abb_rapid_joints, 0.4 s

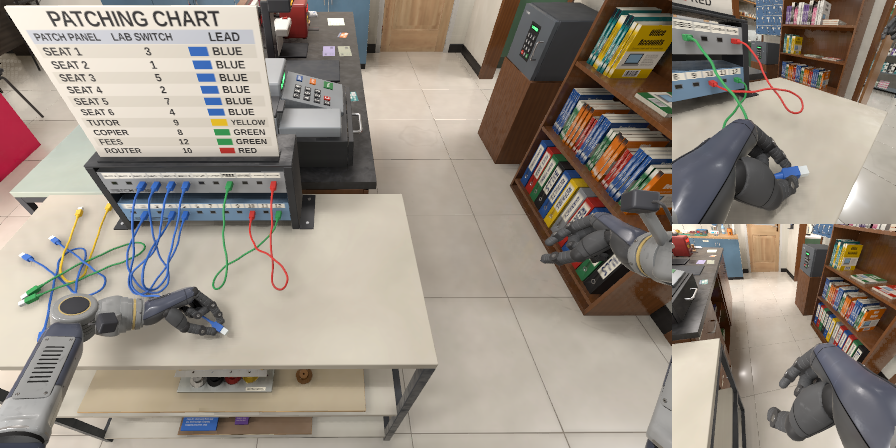R joints 76 35 -40 113 47 -90 32, 458 -371 1058, 28 45 -85, 85 -53 0, 15, tips 15 25 124, 15 68 125, 6 43 74, -10 40 66, -22 39 59. L joints 82 37 -78 66 103 -79 -47, 420 255 852, -23 -68 -70, -86 48 -18, 2, tips 17 -35 124, 16 -58 125, 7 -45 62, -10 -42 56, -22 -41 51. Torso joints 633. Base. Head 0 47. Camera 112 0 1494, 68 0 -73, 0 -100 0
T_ROB_R: MoveAbsJ [76.4,34.7,-40.3,113.0,46.9,-90.4,32.4], vmax, fine, tool0;
T_ROB_R: g_MoveTo 15.1;
T_ROB_R: Set_thumb [15.4,25.4,124.4];
T_ROB_R: Set_index [15.3,67.9,125.5];
T_ROB_R: Set_middle [6.1,43.0,73.9];
T_ROB_R: Set_ring [-9.8,40.2,65.8];
T_ROB_R: Set_little [-21.5,39.1,59.2];
T_ROB_L: MoveAbsJ [81.9,37.4,-78.3,66.2,102.5,-79.1,-47.4], vmax, fine, tool0;
T_ROB_L: g_MoveTo 2.0;
T_ROB_L: Set_thumb [16.7,-34.7,123.8];
T_ROB_L: Set_index [15.8,-58.4,125.3];
T_ROB_L: Set_middle [6.6,-44.9,62.3];
T_ROB_L: Set_ring [-10.0,-42.5,56.1];
T_ROB_L: Set_little [-21.7,-41.3,50.9];
Set_torso [633.2];
Set_base [0.0,0.0,0.0];
Set_head [0.0,47.0];

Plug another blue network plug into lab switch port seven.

T_ROB_R: Set_thumb [15.5,25.3,124.4];
T_ROB_R: Set_index [15.1,67.2,125.1];
T_ROB_R: Set_middle [6.1,43.1,74.0];
T_ROB_R: Set_ring [-9.8,40.1,65.8];
T_ROB_R: Set_little [-21.3,39.2,59.2];
T_ROB_L: MoveAbsJ [90.4,37.9,-79.6,78.4,99.9,-75.6,-34.6], vmax, fine, tool0;
T_ROB_L: g_MoveTo 0.0;
T_ROB_L: Set_thumb [18.7,-46.7,119.7];
T_ROB_L: Set_index [17.6,-46.8,121.3];
T_ROB_L: Set_middle [6.5,-44.9,62.2];
T_ROB_L: Set_ring [-10.3,-41.9,56.4];
T_ROB_L: Set_little [-21.4,-41.3,50.8];
Set_head [-0.2,46.9];
